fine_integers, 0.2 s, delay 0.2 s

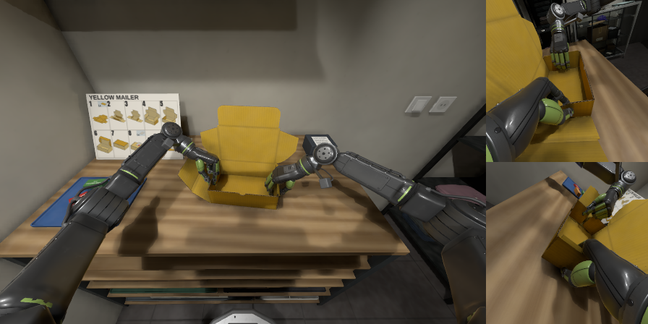R 497 -131 19, 0 10 -100, 12 99 9, 6, tips 17 45 121, 21 66 125, 4 67 124, -12 67 121, -28 68 109. L 520 113 60, -43 -17 -89, -15 98 -11, 0, tips 15 -40 124, 17 -52 126, 7 -45 63, -10 -43 56, -22 -42 51. Base. Head 0 40. Camera 108 0 501, 77 0 -64, 0 -100 0
49680,-13055,1853,-1948,-31245,-1499,630,1682,4519,12108,2104,6610,12467,402,6686,12428,-1237,6728,12086,-2771,6815,10870,51951,11303,5954,1706,-26719,1990,0,1501,-4002,12369,1655,-5169,12554,663,-4541,6297,-1031,-4326,5610,-2206,-4198,5078,0,0,0,-9,6972

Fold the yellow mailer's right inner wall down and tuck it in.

49803,-13293,2085,-2252,-31194,-3790,0,2021,7361,10479,2001,4984,11923,384,6166,12261,-1240,6181,11989,-2668,6675,10857,51817,11228,5682,1672,-26650,1895,0,2201,-6002,11569,2155,-2869,11354,664,-4516,6314,-1029,-4337,5573,-2168,-4209,5116,1,0,0,-2,6975
